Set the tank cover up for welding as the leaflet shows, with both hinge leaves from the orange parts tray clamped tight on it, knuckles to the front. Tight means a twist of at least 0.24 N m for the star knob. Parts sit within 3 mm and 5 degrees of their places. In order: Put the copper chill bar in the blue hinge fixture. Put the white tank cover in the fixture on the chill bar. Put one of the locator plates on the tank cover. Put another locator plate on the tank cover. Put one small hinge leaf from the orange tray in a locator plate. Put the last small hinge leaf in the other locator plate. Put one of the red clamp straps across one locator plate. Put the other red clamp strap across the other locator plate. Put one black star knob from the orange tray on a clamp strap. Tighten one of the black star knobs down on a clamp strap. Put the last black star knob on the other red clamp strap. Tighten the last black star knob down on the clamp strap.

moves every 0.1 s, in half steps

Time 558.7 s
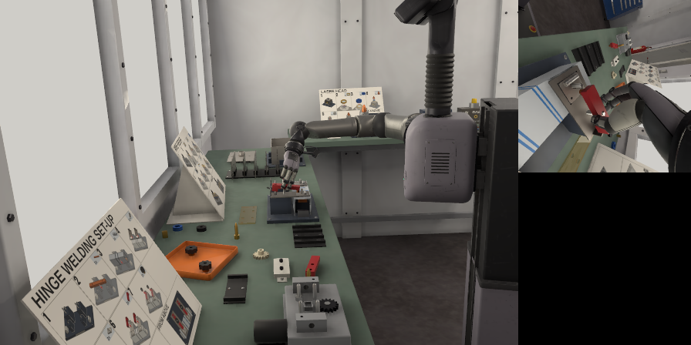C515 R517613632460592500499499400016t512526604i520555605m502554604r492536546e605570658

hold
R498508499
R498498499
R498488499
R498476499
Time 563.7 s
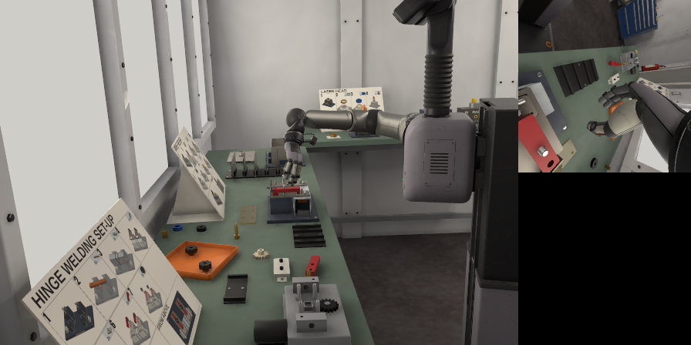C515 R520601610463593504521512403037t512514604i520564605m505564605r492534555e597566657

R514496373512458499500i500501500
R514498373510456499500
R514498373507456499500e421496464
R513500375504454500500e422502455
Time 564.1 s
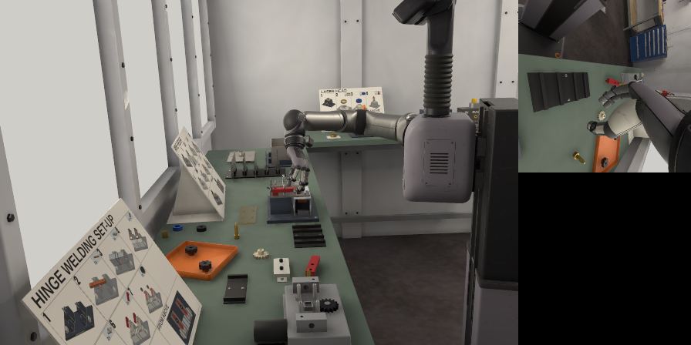C515 R522601588463593500546518413038t512514604i520564605m505565605r492534555e585565651

R515500376503454499500e420502450
R515500376502454501500e419500440
R513498375500456500500e420500434
R512498377499456497500e422502426
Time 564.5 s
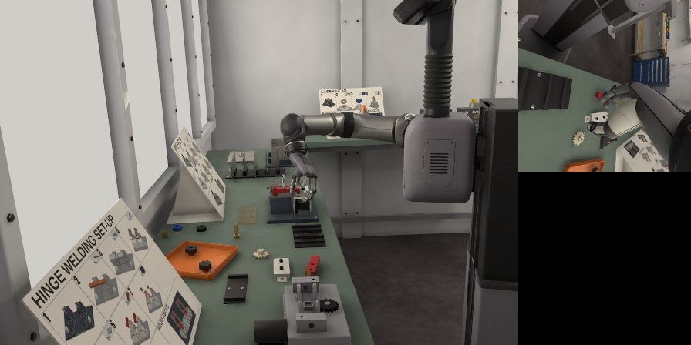C515 R524601566465593490568519429038t512514604i520565605m505565605r492534555e570565642

R512498381497456496500e426502419
R513504384496456495500e434508416
R512512386492456493500e439516410
R510526389489458492500e446526407
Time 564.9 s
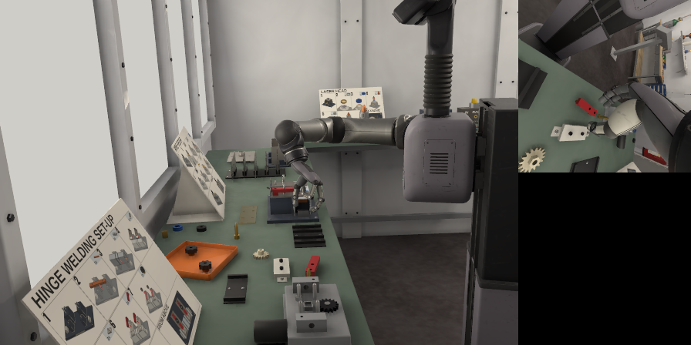C515 R526602545472594479585514449038t512514604i520565605m505565605r492534555e558566627

R509546396486460488500e457540411
R508566405484464487500e467552414
R508578413484468487500e477558417
R507576433485474490500
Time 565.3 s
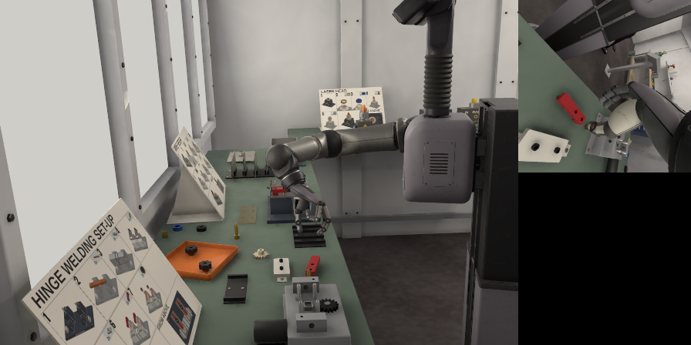C515 R528612530484593467594504466038t512514604i520565605m505565605r492534555e551574611

R506562460
R502540483
R502520496
hold
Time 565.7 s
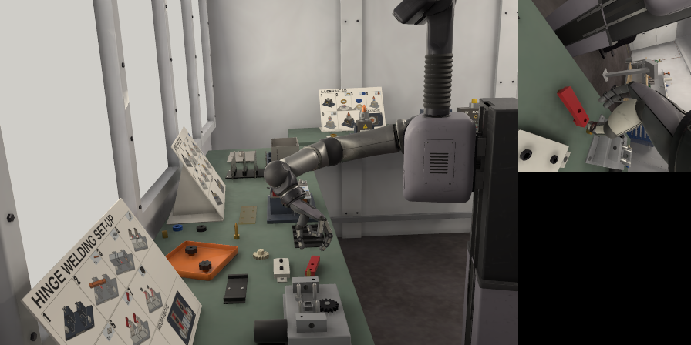C515 R528621525489592463596500473038t512514604i520565605m505565605r492534555e551579606

R501500498500500500500
hold
hold
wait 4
R502500501
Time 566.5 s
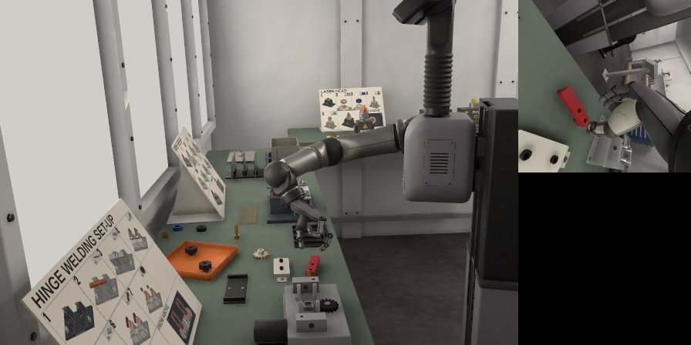C515 R528621525489592463596500473038t512514604i520565605m505565605r492534555e551579605

hold
hold
hold
R502510501
R502526501
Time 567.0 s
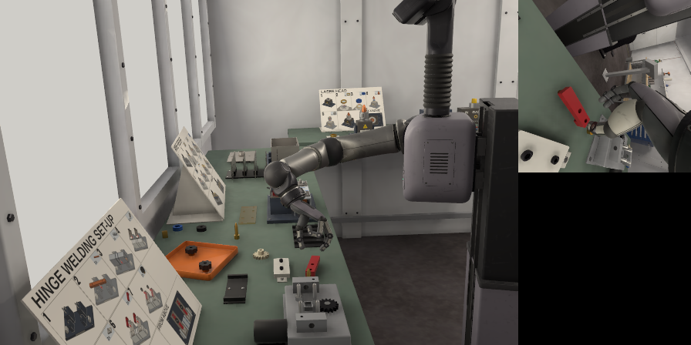C515 R528621525489592463596500473038t512514604i520565605m505565605r492534555e551579606

R501546503
R499560502
R500556500e507532495
R501544498
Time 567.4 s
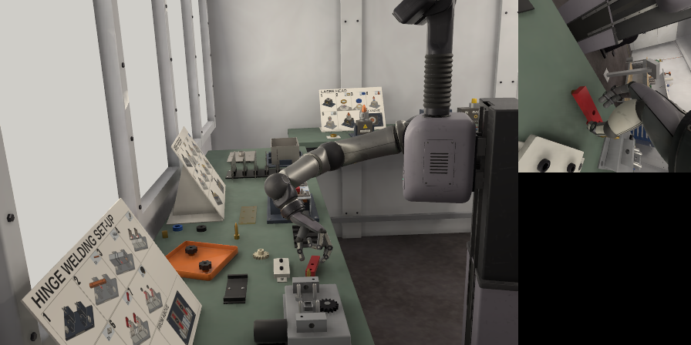C515 R528630526489592463596500473038t512514604i520565605m505565605r492534555e552583605

R503524499
hold
hold
hold
hold
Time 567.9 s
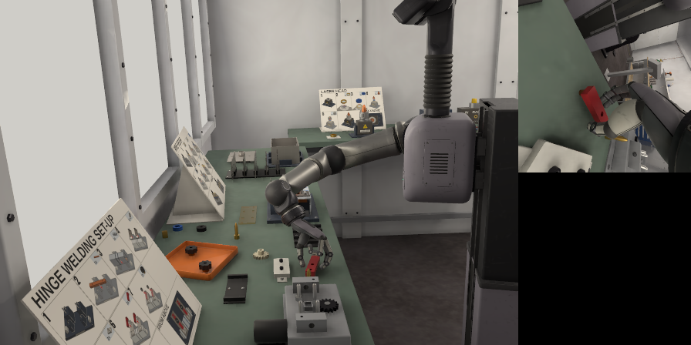C515 R528633526489592463596500473038t512514604i520565605m505565605r492534555e552586605

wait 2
R499498497
R497496496t500504500i500496500m500496500
Rt500512500i500489500m500488500
Ri500489500
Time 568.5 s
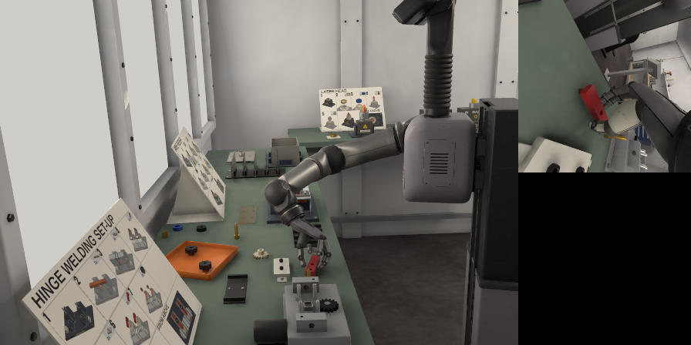C515 R528633525489592463596500473025t512521604i520558605m505558605r492534555e552585605

Rt500505500i500495500m500495500
Rt501506498i500498499m500498498r500500499
Rt502520493i499492497m500492496r500500497
Rt504531485i498485494m500486492
Rt504530485i498484494m499485493
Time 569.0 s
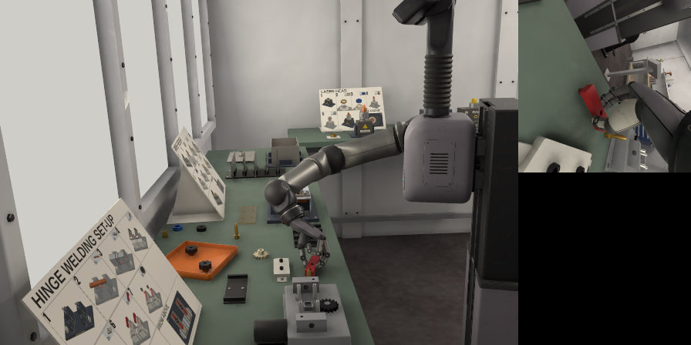C515 R528633525489592463596500473017t513526603i520555605m505555604r492534553e552585604

Rt504531484i498482493m499483492r500500498
R503490499t504531485r500500498
R504480502r500500498
R503462504r500500498
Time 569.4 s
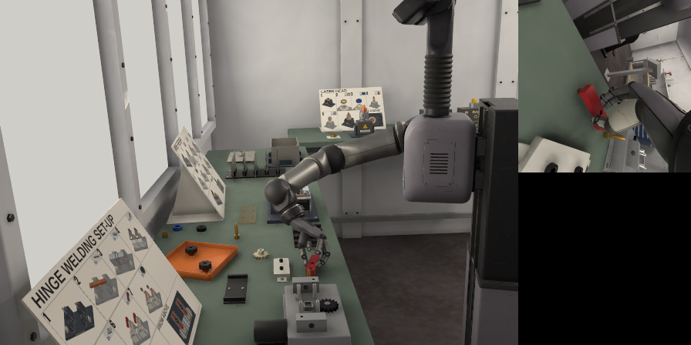C515 R528632525489592463596500473016t513526604i521554605m506555604r492534551e552585605

R503450504
R502450505i496483494r500500498
R503460506500502500500
R502476505
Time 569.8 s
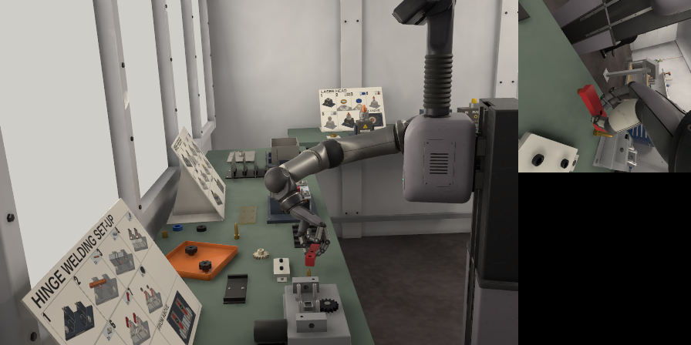C515 R528624526489592463596500472016t513526604i519554605m506554604r492534549e551581607

Rr500501499
hold
hold
R501486507500502500500
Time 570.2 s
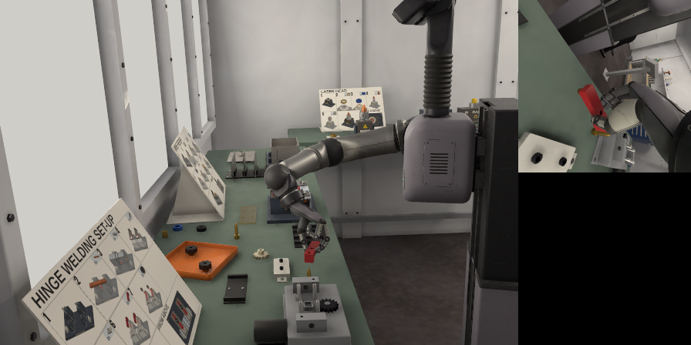C515 R528623527489592463596500472016t513526604i519555605m506554604r492535548e551580607

R501470519500506500500m499484493r500501499
R500440538500512500500e508478541
R498416554500516500500e516470559
R496404575500522500500e524460574
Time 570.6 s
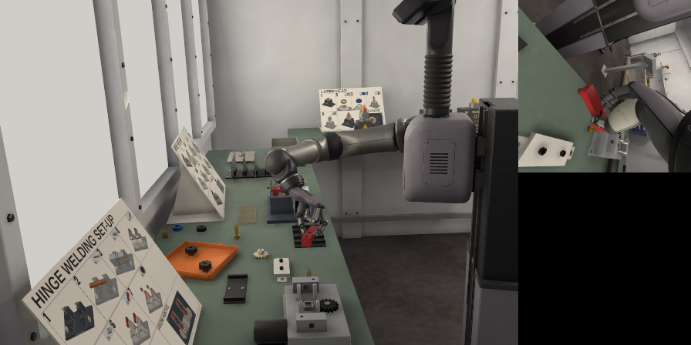C515 R528613534486592464594500465016t513526604i519554605m506554605r492536547e553577614

R496408591501528498500e534462584
R496428609501532498500e547470594
R494452620501534498500e562480599
R494474629503536499500e570490594
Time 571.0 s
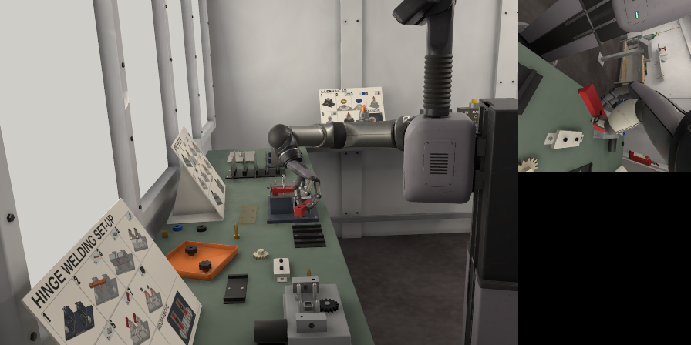C515 R526601554480592467585500447016t513526604i519554605m506554605r492536547e560571630

R492486632503538499500
R491494634504538497500
R491498634502538496500
R491498634502538496500
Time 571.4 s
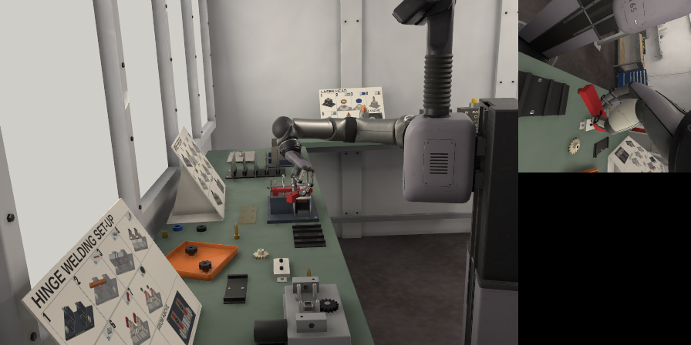C515 R524600578474593474570500429016t513526604i519554605m506554605r492536547e574570644

R491498634501538498500e581502553
R492498632503538499500
R492498632503538499500
R492496632503538499500
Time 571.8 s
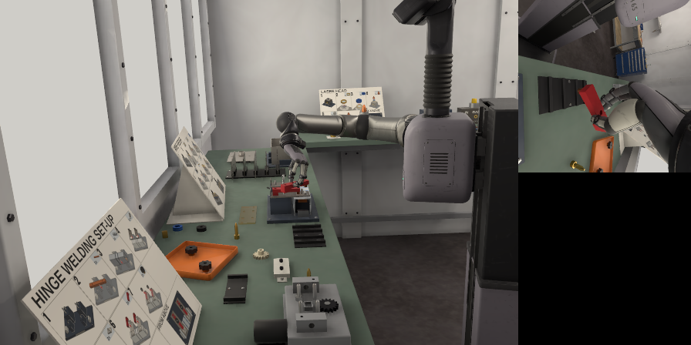C515 R522600599470593480554500416016t513526604i519554605m506554605r492536547e588569653

R491496634501538498500
R491496634500538500500
R491498634500540500500e543500514
R491498634502540501500
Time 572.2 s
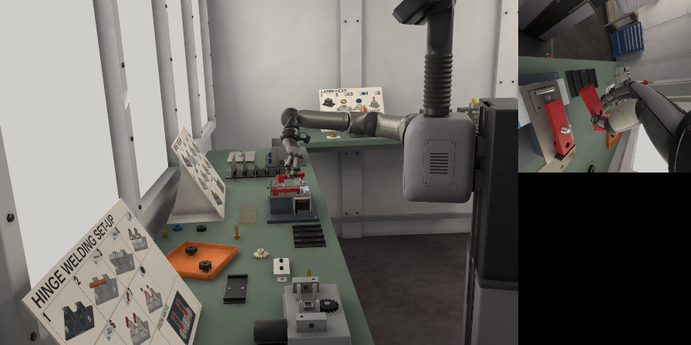C515 R520600626466593488530499405016t513526604i519554605m506554605r492536547e597568657

R491498634503538499500
R491498634503536499500
R491500631500534500500
R492506625500530500500
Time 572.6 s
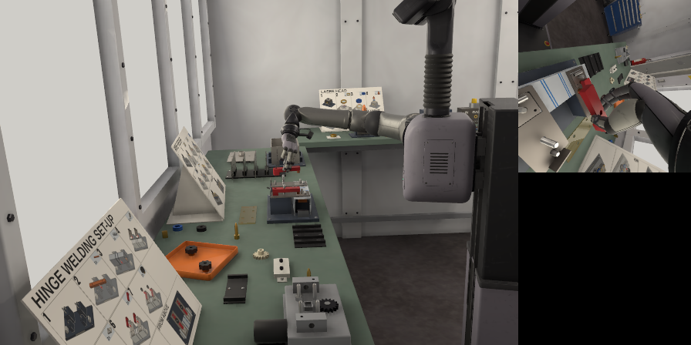C515 R518601651465593496509499400016t513526604i519554605m506554605r492536547e600567657

R492514612502524501500
R496526575503514499500
R498532538
R500524509
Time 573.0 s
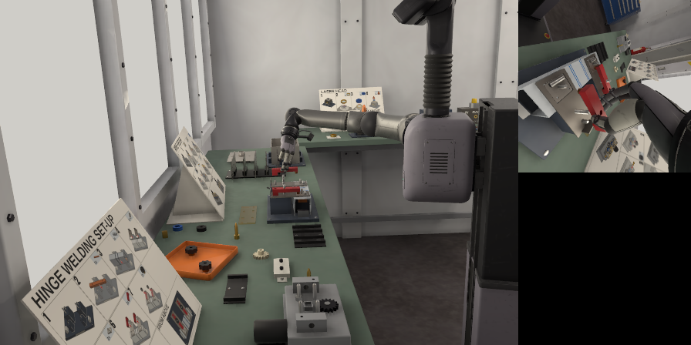C515 R518606664465594499500499400016t513526604i519554605m506554605r492536547e597568656

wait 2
R502498496
hold
Rt503531484
hold
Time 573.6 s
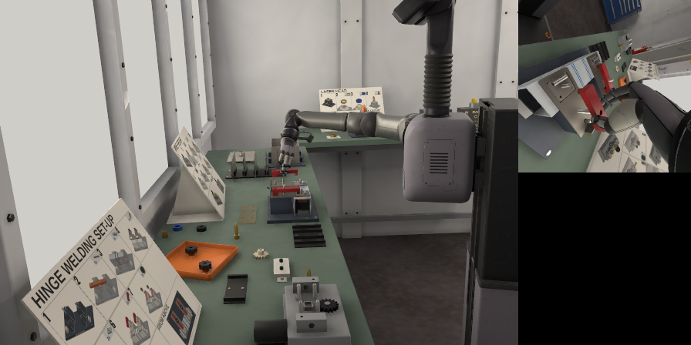C515 R518607664465594500500500400016t513526604i519554605m506554605r492536547e596568656

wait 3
R500496496
hold
hold
R500500496500502500500
R501506494501504498500
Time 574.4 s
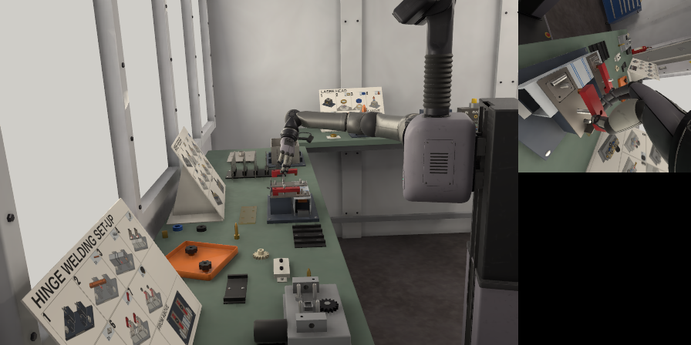C515 R517607663465594500500500400016t513526603i519555605m506554605r492536547e596568656

R501510494e504510500
R502510496e500512500
R501510498
R501514498
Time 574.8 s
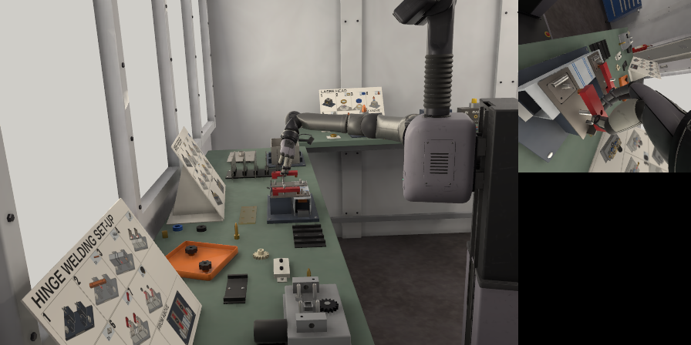C515 R517608663466594501499500400016t512526603i519554605m506554605r492536547e597570656

R501520498
R500524500
R500530500500500500500
R497534501499500502500
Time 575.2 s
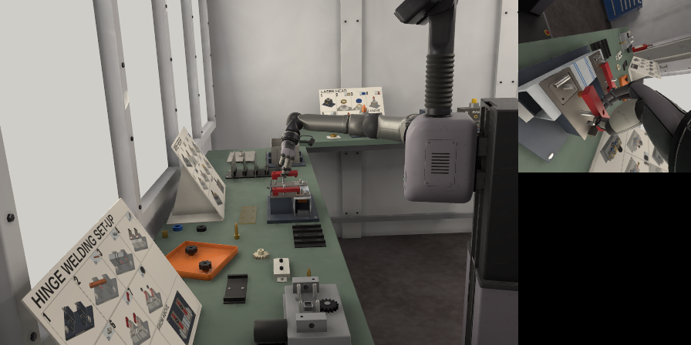C515 R518610663464593501498500400016t508527603i519554605m506556605r492536547e597570657

R497536501499500502500
R497536501499500502500
R496534500
Rt508527487i499488495m498484493
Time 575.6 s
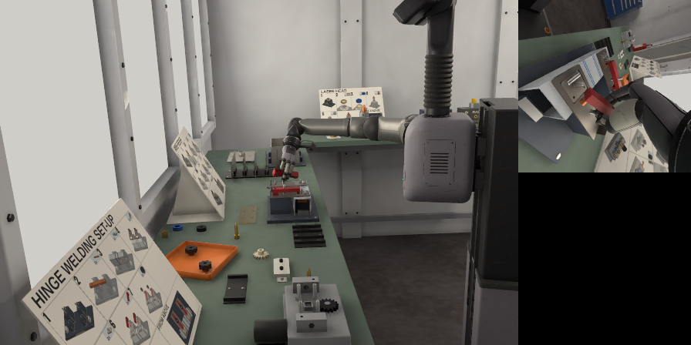C515 R518614664463593500498499400000t513536600i518543601m506548602r492536547e599571657

R496504491t503522490i500494499m499489496
Rt500519491i500494498
Rt498516492i499495498m499492497
Rt496512495i499497499m498494498
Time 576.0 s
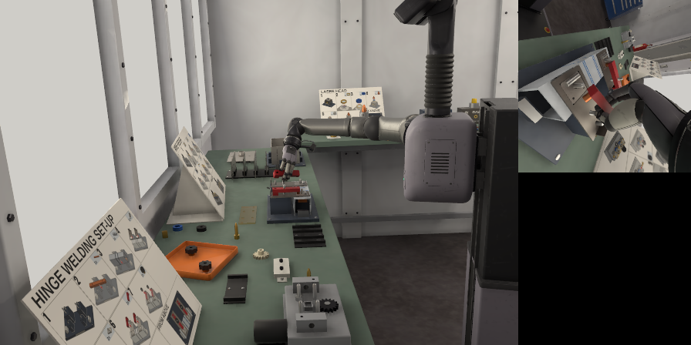C515 R518614663463593500498500400000t514536601i519544602m506547603r492536547e599571657

Rt494506498i500500501m499497500
Rt495500501i501503502m500500502
R496498495t497498501i500503501m500501501
R500492496t498497501
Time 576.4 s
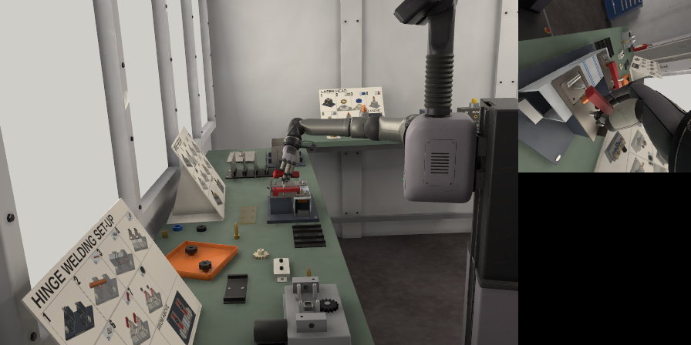C515 R518614663463593500498500400003t513533602i520548604m505548605r492536547e599571657

R504486497t498497501i500502500m500501500r500500502
R505480498t498497501r500499503
R505476498t499498501m500501501r500499503
R506472497r500499503
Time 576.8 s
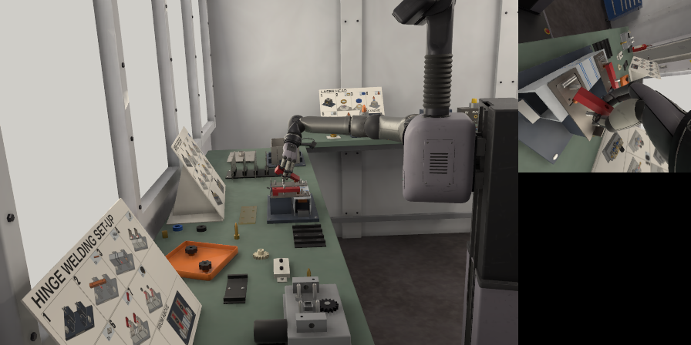C515 R519611663463593500498500400009t511529604i520551605m505550605r492535550e600571657

R505472498
R504472497i500499500r500499502
R504474497t501500500r500500502
R502474496r500500502
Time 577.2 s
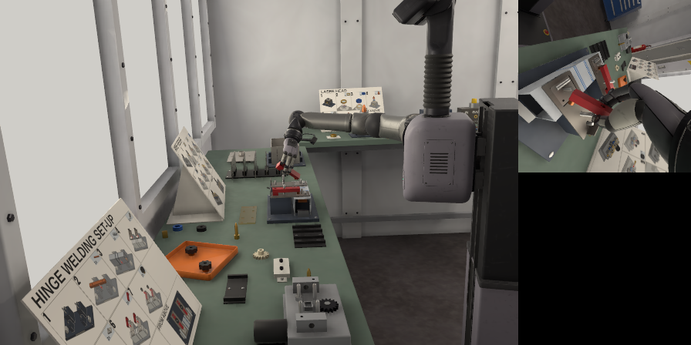C515 R520607663463593500498500400011t512527604i520551605m505550606r492534552e601569658

R502474496i500499500
R502476496
hold
Rr500500501
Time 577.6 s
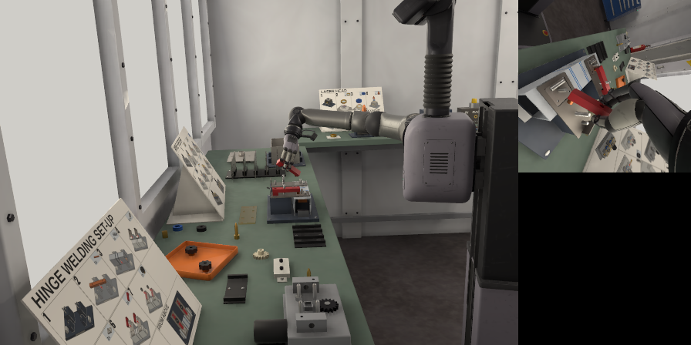C515 R520604663463593500498500400012t512527604i520552606m505550606r492534553e601568658

hold
R501496498
hold
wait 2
R501494498
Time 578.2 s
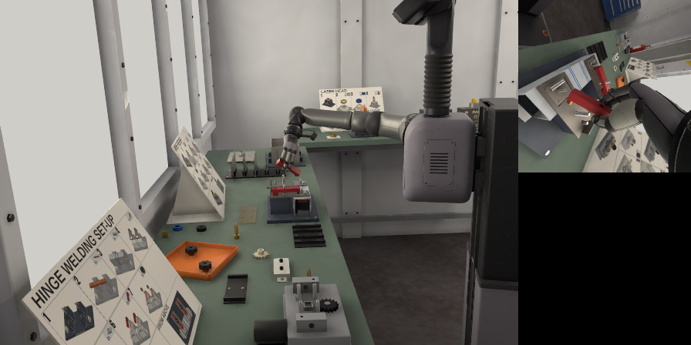C515 R520604663463593500498500400012t512527604i520552606m505551606r492534554e601568658

R501492498499500497500
R500488496498500492500
R501484494498500487500t500501500
R499478490496498482500
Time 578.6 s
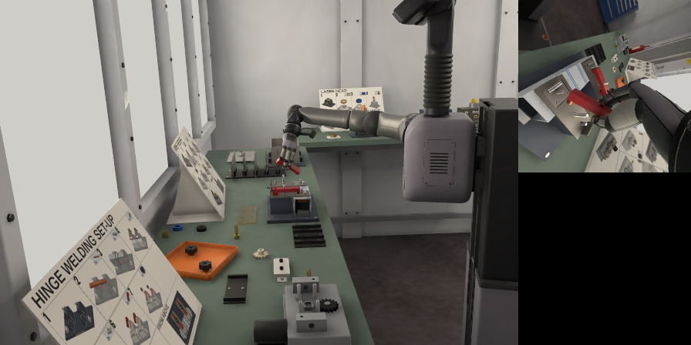C515 R520602663466594499498498400012t512526605i520552606m505551606r492534554e599567657

R499474486495498479500
R499470477493500476500
R499470468492500473500
R501470455492500473500
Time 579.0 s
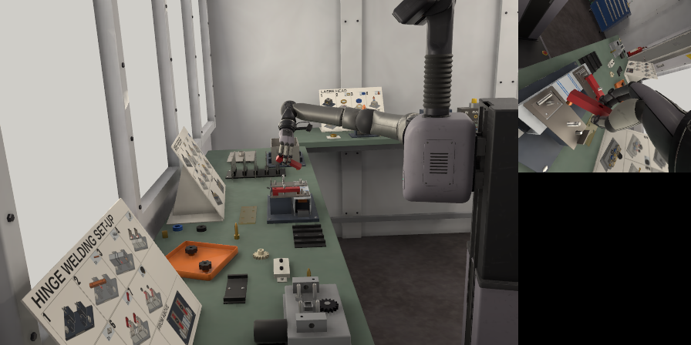C515 R520598659482598494498494400013t512526605i520552606m505551606r492534554e592565655

R502474442492500473500
R502478424492502473500e487502495
R503480411491502475500e493506496
R505484398492502477500e497506501
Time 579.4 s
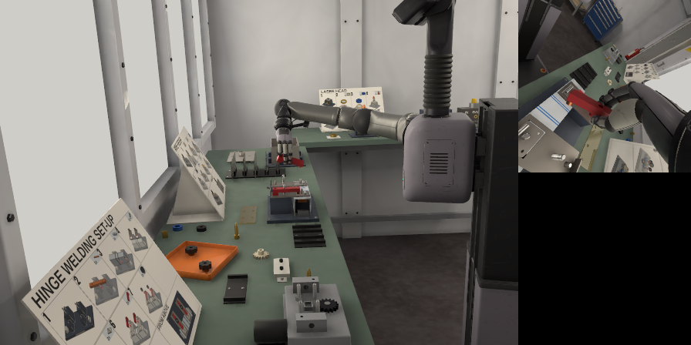C515 R520594646497599490496489401013t512526605i520552606m505551606r492534554e589565654

R506488392493502480500e504504502
R507490386495504484500e506504501
R507492386495504488500e508506502
R507494386496504491500e502504501
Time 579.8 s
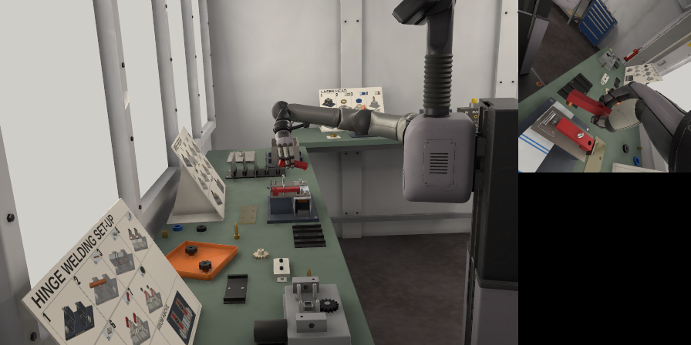C515 R522593626507599487493487401013t512526605i520552606m505551606r492534554e590565654

R507496386497504494500e498504499
R507496386498504495500e495504497
R507498386499504497500e493504496
R509498387498504499500e487502495
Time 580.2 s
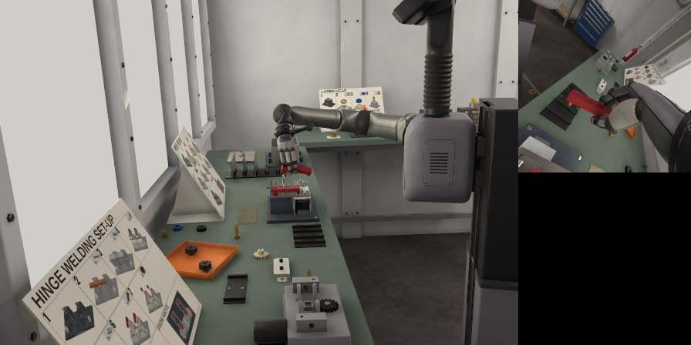C515 R523593607509599486490487401013t512526605i520552606m505551606r492534554e589566654

R509500387498504499500e484500491
R509502387498504499500e478500490
R507502386498504499500
R509508387496506500500
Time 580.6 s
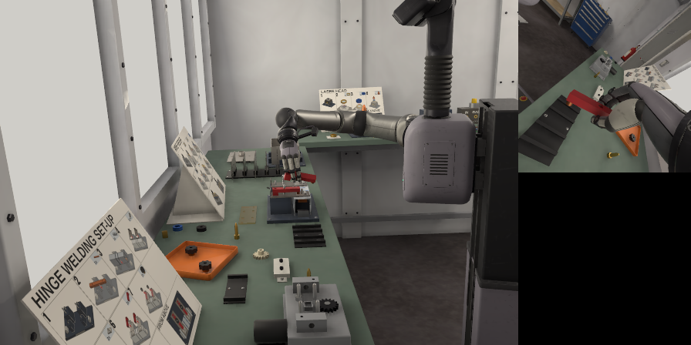C515 R524594587510598485488486402013t512526605i520552606m505551606r492534554e585566652

R509512387
R510518389494504499500
R507524390493504496500
R507534395489506494500e458530468
